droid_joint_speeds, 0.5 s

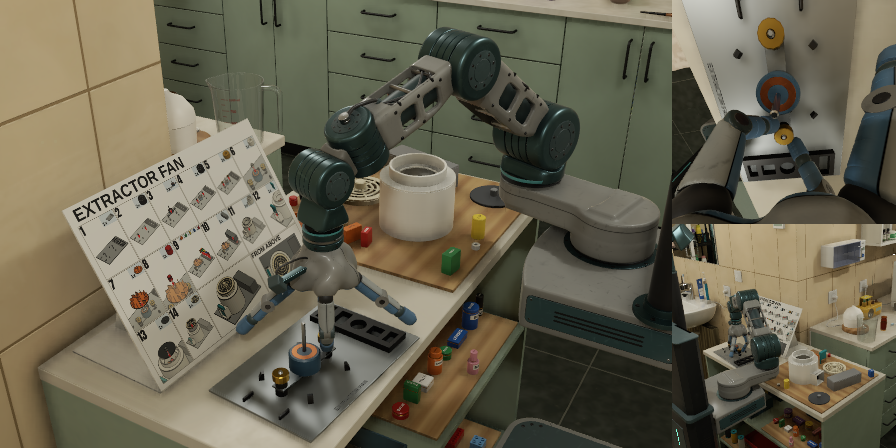R joints 13 -83 44 75 0 61 126, 380 411 50, 0 0 -100, 56 -83 0, 22, tips 0 -21 158, 126 0 136, 0 20 159, -128 0 134. Torso joints 522. Base. Camera -175 1287 797, 46 -75 -47, -86 -51 -1

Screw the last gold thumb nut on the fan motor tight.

[0.04, -0.05, 0.04, -0.05, 0.01, 0.01, -1.73, 0.78, 0.000, -0.014, 0.001, -0.002, 0.000, 0.002, 0.000, 0.015, -0.002, 0.006, 0.000, 0.006, 0.003, 0.000, 0.000, 0.000]
